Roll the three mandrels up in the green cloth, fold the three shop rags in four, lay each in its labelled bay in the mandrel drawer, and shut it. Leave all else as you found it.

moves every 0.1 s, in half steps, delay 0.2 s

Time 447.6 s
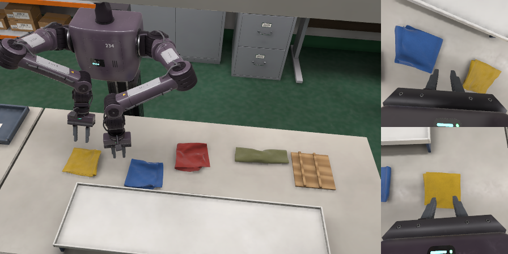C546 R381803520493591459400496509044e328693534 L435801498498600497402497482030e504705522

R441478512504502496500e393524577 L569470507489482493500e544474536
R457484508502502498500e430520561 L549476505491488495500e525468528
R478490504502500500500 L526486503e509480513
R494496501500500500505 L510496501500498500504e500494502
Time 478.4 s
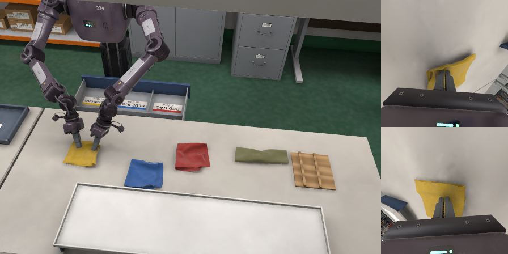C546 R376828531518584449519547586003e312764624 L393828527463584461482452414003e469730596

R488508537 L492508539
R485508546e470504519 L491508547502498500500
R483508550502498500500 L489506549
R483508550502496502500 L487506550502498500500
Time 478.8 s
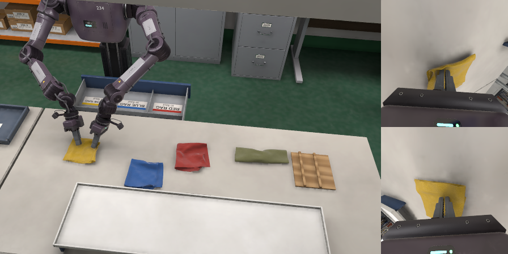C546 R374828537518584450518547586004e306765628 L392828533464584461483452414003e471730597

R483508548502496502500 L487506550502496500500
R485508548 L489506551e500500500
R485506548502498500500 L489508551500498498500
R485506548 L487508550
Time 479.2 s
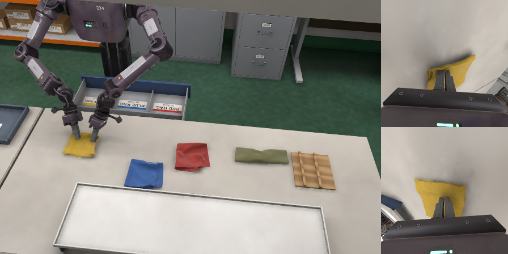C546 R371828548520584450516547587004e299766633 L388828545464584460485452413003e473730598

R483506548502498502500 L487506550502498500500
R483506548502496502500 L487506550
R485506548 L489506551502498500500
R487508550500498500500 L489506553
